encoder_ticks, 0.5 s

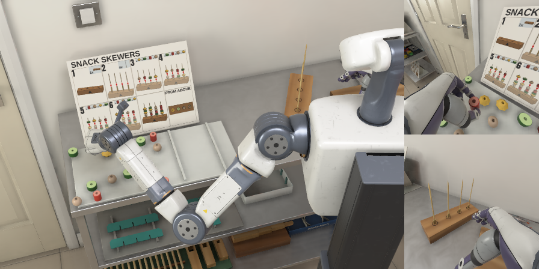R joints 74 56 -84 115 -118 36 -124, 535 -93 153, -3 48 -88, 94 32 14, 96, tips 15 -12 123, 21 106 124, 4 106 125, -13 107 122, -28 104 102. L joints -18 34 69 103 41 -77 37, 296 719 121, 48 -13 -86, -26 -96 0, 11, tips 15 -28 124, 15 -63 126, 7 -44 64, -10 -42 58, -22 -41 52. Torso joints 731. Base. Camera -840 372 1261, 72 3 -69, 2 -100 -1
2886,2686,1087,3359,710,2460,640,96,15,-12,123,21,106,124,4,106,125,-13,107,122,-28,104,102,1838,2434,2838,3216,2520,1168,2467,11,15,-28,124,15,-63,126,7,-44,64,-10,-42,58,-22,-41,52,731,0,0,2048

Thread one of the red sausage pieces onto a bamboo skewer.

2887,2686,1087,3359,711,2460,640,96,15,-12,123,21,106,124,4,106,125,-13,107,122,-28,104,102,1855,2469,2766,3312,2589,1103,2484,0,15,-36,122,16,-55,123,6,-44,65,-10,-42,58,-21,-41,52,730,0,0,2048
